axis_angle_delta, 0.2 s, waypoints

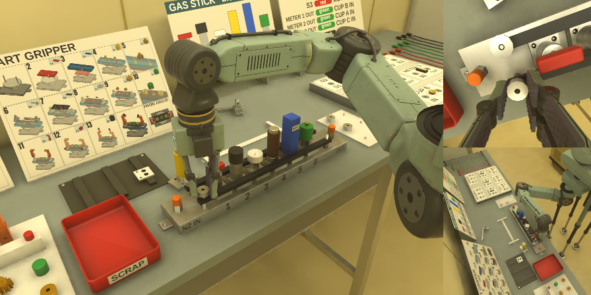R 569 188 81, 0 0 -100, -35 -94 0, 22. Base. Camera 96 460 526, 69 -47 -55, -58 -81 -4

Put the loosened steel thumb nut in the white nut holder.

position: 0.0 0.0 0.9; rotation: -0.07 -0.05 -1.00 0.2; gripper: 1.3
base: 0.0 0.0 0.0
